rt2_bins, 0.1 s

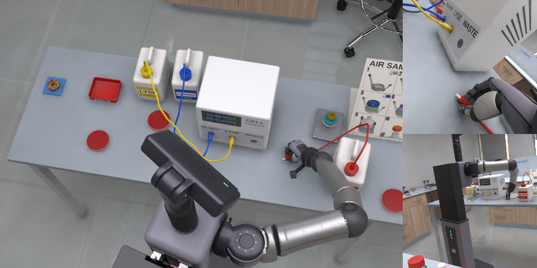R 492 -160 863, -9 18 -98, 73 68 6, 10, tips 13 29 104, 17 51 105, 3 51 105, -11 46 102. Base. Camera -214 -244 2538, 36 22 -91, 41 -91 -6

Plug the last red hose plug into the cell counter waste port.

0 128 128 132 127 128 127 255 128 128 128 128 128 128 128 128 128 128 128 128 128 128 128
